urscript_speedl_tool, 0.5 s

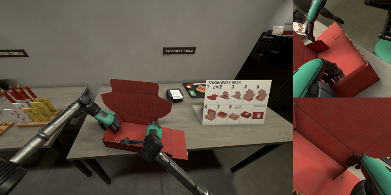R 22 519 291, 2 99 15, 14 -15 98, 96, tips 15 -26 115, 21 119 115, 4 123 116, -12 121 113, -27 114 95. L -212 532 352, 0 100 0, -99 0 17, 45, tips 15 -17 124, 21 -78 126, 4 -77 125, -13 -77 122, -28 -79 110. Base. Head -5 35. Camera 1368, 0 63 78, 100 -1 0

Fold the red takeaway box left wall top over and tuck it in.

speedl(in_tool([0.000, 0.000, 0.000, 0.00, 0.00, 0.00]), a=5) # right
rq_move(0) # right
set_thumb([0.000, 0.000, 0.000]) # right
set_index([0.000, 0.000, 0.000]) # right
set_middle([0.000, -0.002, 0.002]) # right
set_ring([0.000, 0.000, 0.000]) # right
set_little([0.000, 0.000, 0.000]) # right
speedl(in_tool([-0.001, -0.001, 0.014, 0.00, 0.00, 0.00]), a=5) # left
rq_move(168) # left
set_thumb([0.002, -0.015, -0.001]) # left
set_index([0.000, 0.011, -0.001]) # left
set_middle([0.001, 0.007, 0.000]) # left
set_ring([0.000, 0.008, 0.000]) # left
set_little([0.002, 0.010, 0.000]) # left
set_base([0.000, 0.000, 0.000])
set_head([0.00, 0.00])
